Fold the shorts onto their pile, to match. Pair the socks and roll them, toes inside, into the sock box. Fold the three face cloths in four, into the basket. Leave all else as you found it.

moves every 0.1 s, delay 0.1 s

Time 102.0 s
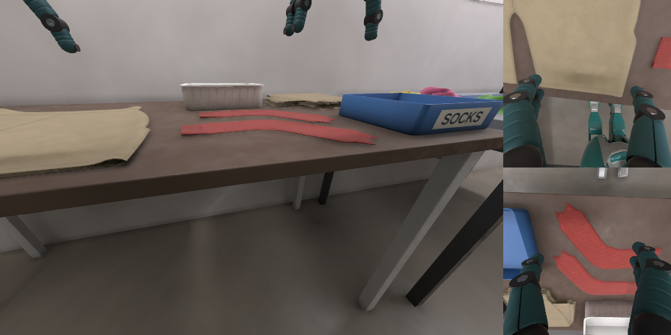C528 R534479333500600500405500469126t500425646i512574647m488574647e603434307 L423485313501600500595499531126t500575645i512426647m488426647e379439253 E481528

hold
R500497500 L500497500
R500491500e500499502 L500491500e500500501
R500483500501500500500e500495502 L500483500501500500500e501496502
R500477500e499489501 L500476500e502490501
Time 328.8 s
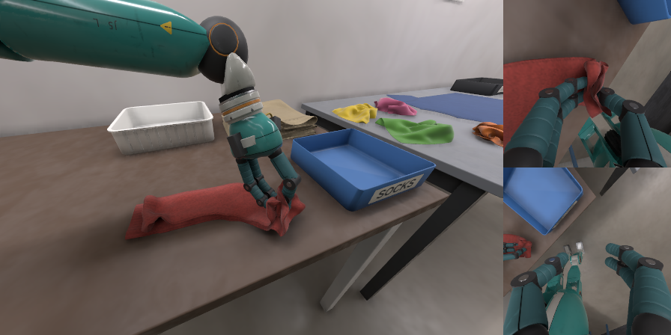C535 R590491293500600500594500465055t500463645i512535647m488535647e625431226 L512550302539587470568450447003t500516647i512496647m488496647e420487293 E508535

L493502506489499486500
L492502507490499486500
L492502507490499486500
L492503506490499486500
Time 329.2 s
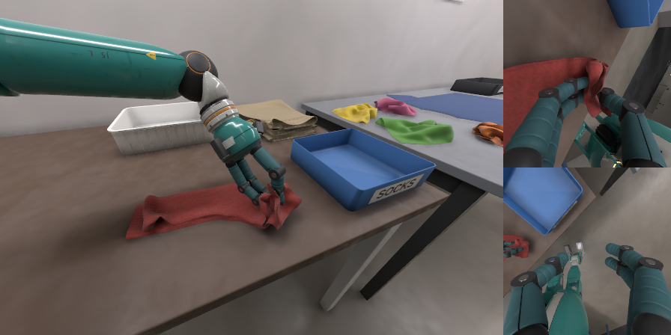C535 R590491293500600500594500465055t500463645i512535647m488535647e625431226 L509550305557571458556429457002t500516647i512496646m488497647e415496288 E508535

L492503505490499486500i500518491
L494502504490499486500
L496502503490499487500
L498501502493500491500
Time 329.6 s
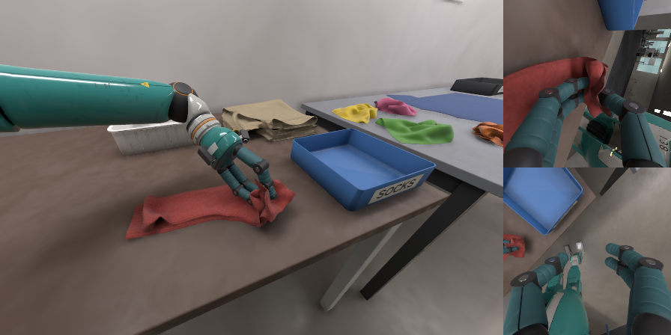C535 R590491293500600500594500465055t500463645i512535647m488535647e625431226 L507551307570551449541414470002t500516647i512496646m488497647e415504284 E508535

L500501501497500496500
hold
hold
L497501501
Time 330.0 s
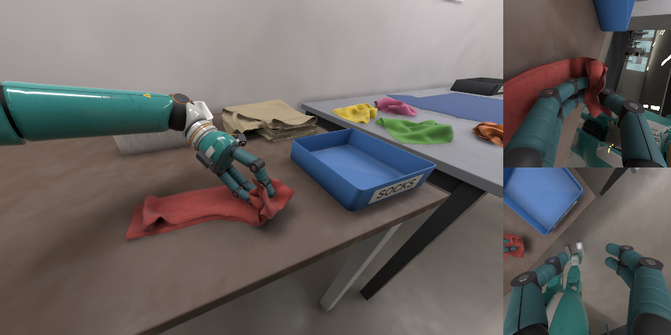C535 R590491293500600500594500465055t500463645i512535647m488535647e625431226 L507551307572547448538412472002t500516647i512496646m488497646e416505283 E508535

L495501503500499501500
L493502504
L494502504501499501500
L494502504501499502500
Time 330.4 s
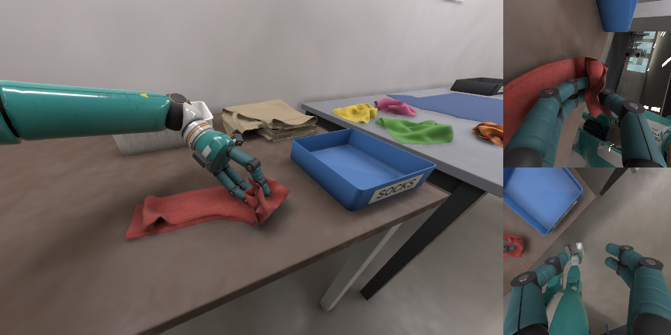C535 R590491293500600500594500465055t500463645i512535647m488535647e625431226 L504551308572548449539412472002t500516647i512496646m488497646e414505283 E508535

L494501504
L494502504501499501500
L494502504501498501500i500517491
L496500503501499501500t500478489i500511494m500512493
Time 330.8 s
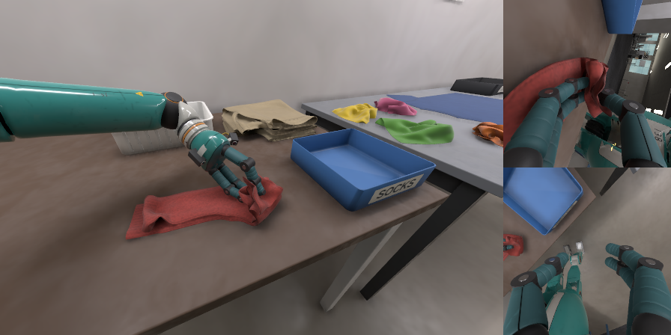C535 R590491293500600500594500465055t500463645i512535647m488535647e625431226 L502552310572550451541413472002t500516647i512496646m488497646e413504283 E508535

L498498501501500502500t500488495i500501498m500500498
L500498500502500503500t500499498i500490500m500489500
L500498500502500503500t500497498i500492500m500491500
L500497500501500502500t500504499i500487500m500486500
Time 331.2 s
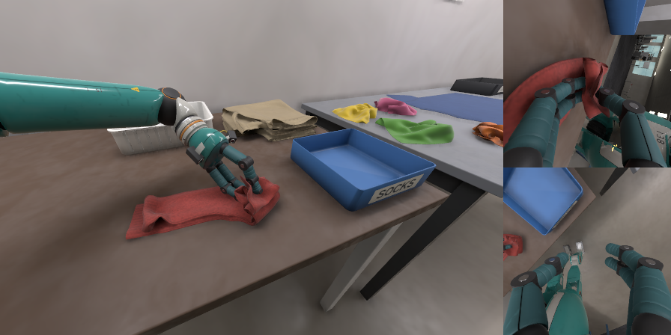C535 R590491293500600500594500465055t500463645i512535647m488535647e625431226 L501551310570554453545416470008t500515645i512489646m488490646e412502283 E508535

L500498500501500502500t500505500i500489500m500488500
L498499501t500506500i500492500m500493500
L496500503t500502500i500498500m500499500
L494500505i500502500
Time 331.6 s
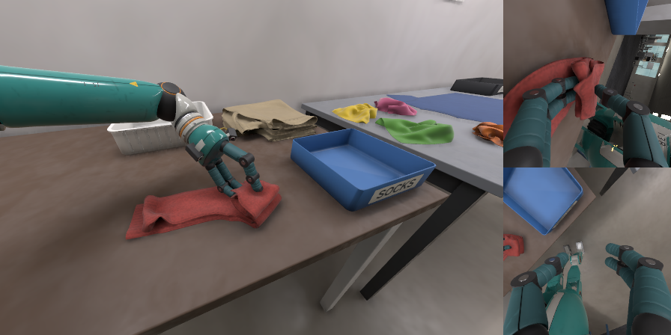C535 R590491293500600500594500465055t500463645i512535647m488535647e625431226 L500551311569556453546417469023t500520645i512479646m488480646e411501284 E508535

L492500505
L491500506
L490500507
L490500507
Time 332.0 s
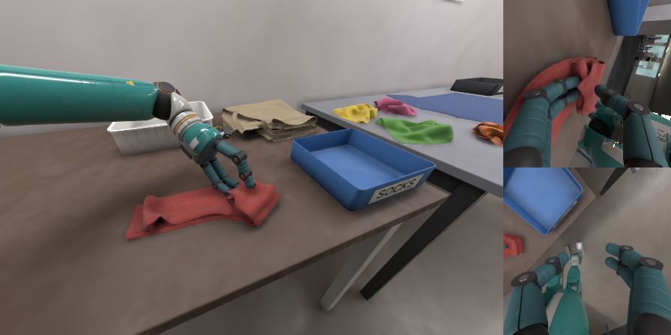C535 R590491293500600500594500465055t500463645i512535647m488535647e625431226 L496551314569556453546417469021t500519645i512482646m488481646e411501284 E508535

L491500506
L492500506
L494499505501500501500t500501500i500498500m500499500
L495496503504499506500
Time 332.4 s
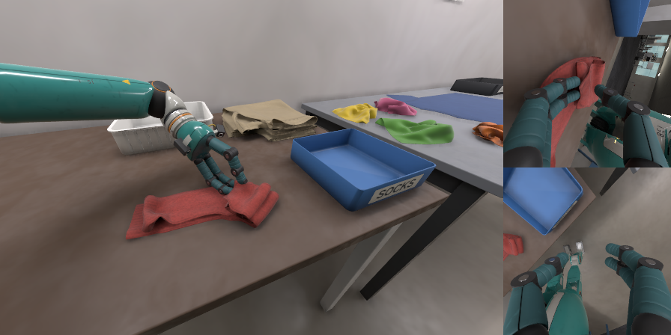C535 R590491293500600500594500465055t500463645i512535647m488535647e625431226 L493551316569556454546417469021t500519645i512482646m488481646e410500284 E508535

L496492502507499511500t500503500i500497500m500497500
L497487502508499513500
L498484501508499513500t500504500i500497500m500497500
L499484501509498513500
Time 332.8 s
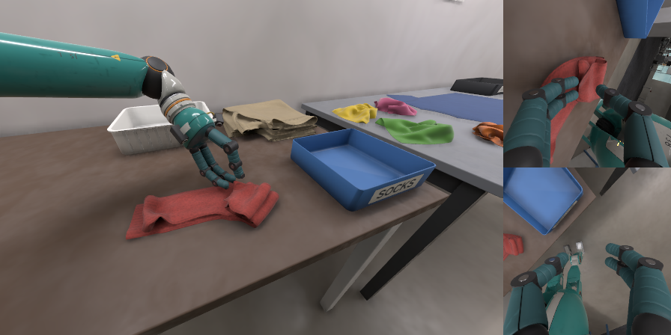C535 R590491293500600500594500465055t500463645i512535647m488535647e625431226 L491546317558572462560431461027t500522645i512479646m488479646e406491286 E508535

L500486500509498513500i500498500m500498500e496473507
L502489498508499514500
L505492496509500515500t500501500i500499500m500498500
L509495494509500516500m500499500
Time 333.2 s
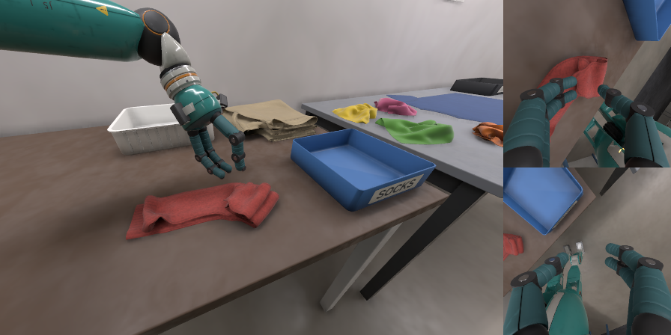C535 R590491293500600500594500465055t500463645i512535647m488535647e625431226 L492542317542587474574451454031t500524645i512477646m488477646e406481289 E508535

L513494492509499516500t500501500i500499500m500499500
L515495490509499516500
L516495489510500516500t500501500i500498500m500499500
L516496489510500516500i500499500
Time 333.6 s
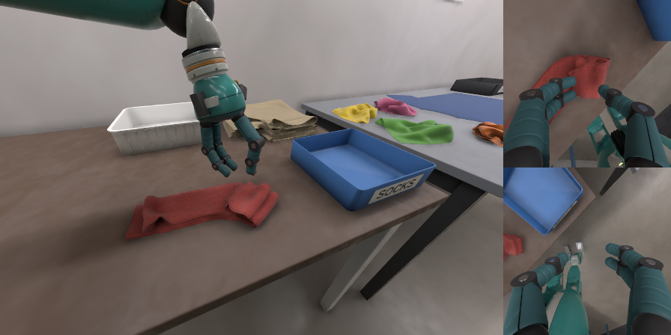C535 R590491293500600500594500465055t500463645i512535647m488535647e625431226 L497540313520597488583477449033t500525645i512476646m488476646e416473294 E508535

L517497489509499516500t500501500i500499500m500499500
L516497490509499516500
L514498491510500516500t500501500i500499500m500499500
L510499494510500516500m500499500
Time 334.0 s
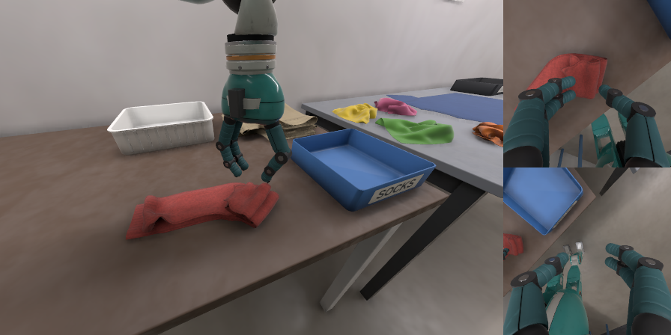C535 R590491293500600500594500465055t500463645i512535647m488535647e625431226 L504539309496600502586504449034t500526645i512475646m488475646e432467298 E508535

L507499496509499515500
L504499498505499509500
hold
hold
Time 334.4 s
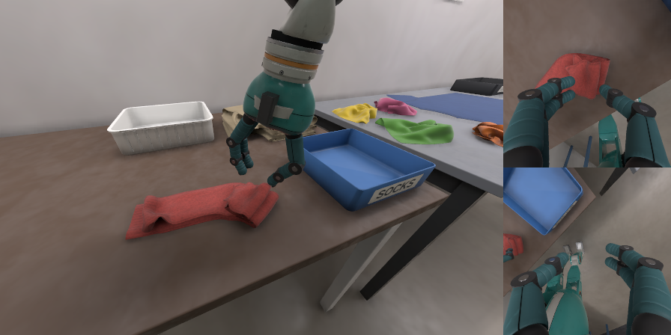C535 R590491293500600500594500465055t500463645i512535647m488535647e625431226 L505538308482598510585521451035t500527645i512474646m488474646e442465298 E508535

L499506499499502498500t500503500i500497500m500497500
L498513497498504497500t500504500i500496500m500496500
L498516497498505496500t500505500i500495500m500495500
L499515498498505496500i500496500
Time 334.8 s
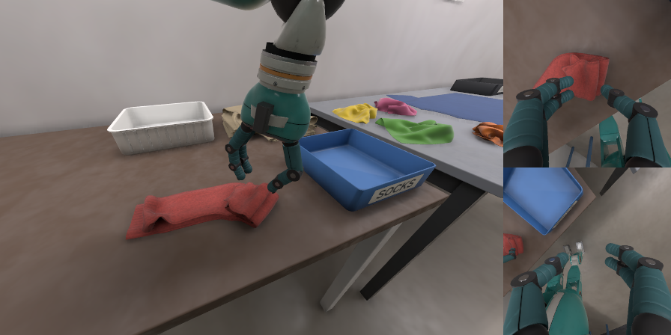C535 R590491293500600500594500465055t500463645i512535647m488535647e625431226 L505543307486599509583517447042t500530645i512471646m488471647e440468298 E508535

L499514499t500503500i500497500m500497500
L500513499t500503500i500497500m500497500
L500512500
L500512500t500503500i500497500m500497500
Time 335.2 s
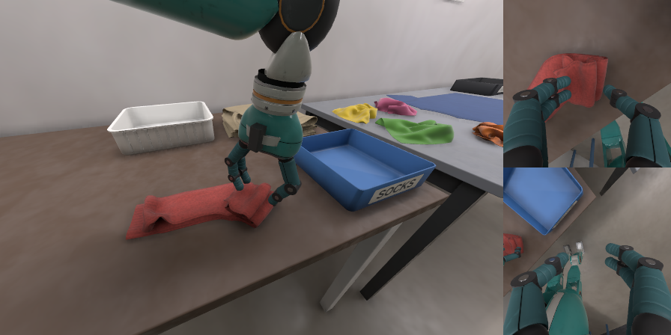C535 R590491293500600500594500465055t500463645i512535647m488535647e625431226 L505548307488599508582514444049t500534645i512468646m488468647e439471298 E508535

L500513500t500502500
L500512499t500502500i500498500m500498500
L500512500m500498500
L500511500t500499500i500501500m500501500
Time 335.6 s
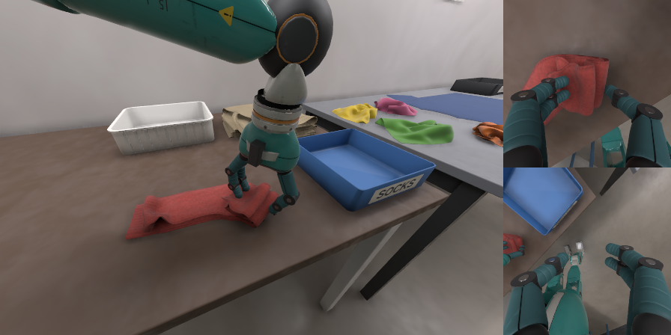C535 R590491293500600500594500465055t500463645i512535647m488535647e625431226 L505554307488599508582514444053t500536645i512466646m488466646e440474297 E508535

L501507499500500501500t500495500i500503500m500504500
L502502499501500502500t500490498i500507499m500508499
L503500498502500503500t500482496i500514498m500514498
L503500498502500503500t500477493i500519496m500519496
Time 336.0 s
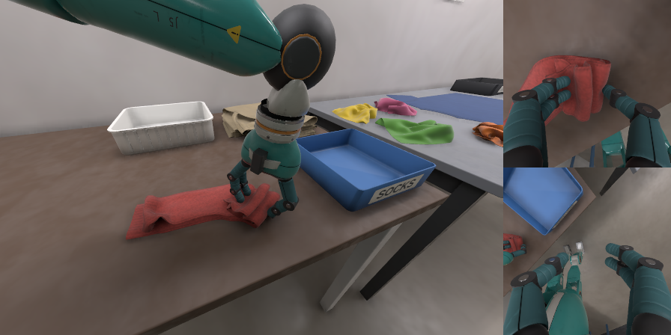C535 R590491293500600500594500465055t500463645i512535647m488535647e625431226 L505555306486598510581517445038t500526644i512471646m488472646e442475297 E508535

L503500499502500503500i500516496m500517496
L503500499502500503500t500491498i500510498m500511498
L502500498503500503500t500499502i500504501m500504501
L502500498503500503500t500502502i500501501m500501501
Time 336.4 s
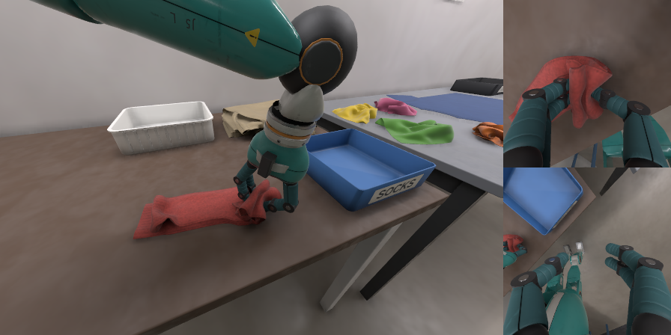C535 R590491293500600500594500465055t500463645i512535647m488535647e625431226 L506555306481597513581523445012t500513641i512484644m488484644e446475297 E508535

L503500498502500503500t500504502i500499501m500499501
L503500499502500503500t500506502i500497501m500497501
L502500499502500503500t500507503i500495502m500495502
L502500498502500503500m500497502
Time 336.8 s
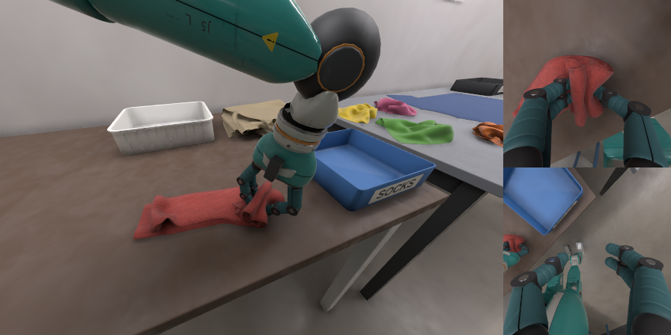C535 R590491293500600500594500465055t500463645i512535647m488535647e625431226 L507555305477596516579528446020t500519644i512481645m488481646e450475296 E508535

L502500498502500503500t500498500i500501500m500502500
L502500499502500503500t500491497i500507498m500508498
Lt500486495i500511497m500511496
L501500500500500501500t500490497i500508498m500509497
